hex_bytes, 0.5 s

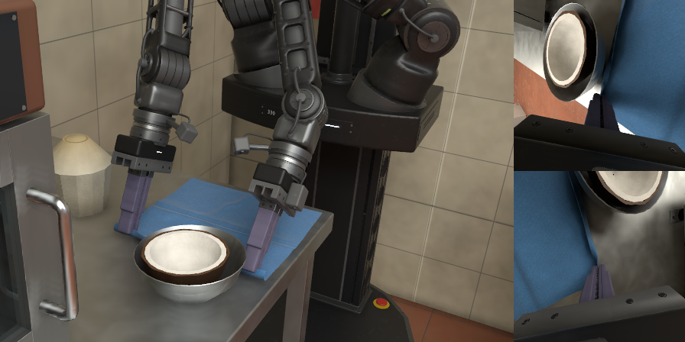R -182 509 865, -18 91 -38, -40 -42 -81, 2. L 21 510 771, -29 76 -58, 34 65 68, 2. Camera 532, 2 42 91, 100 -6 0

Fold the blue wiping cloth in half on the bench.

8027CF75782080D7F5FFF8048027507A97F280DFFF
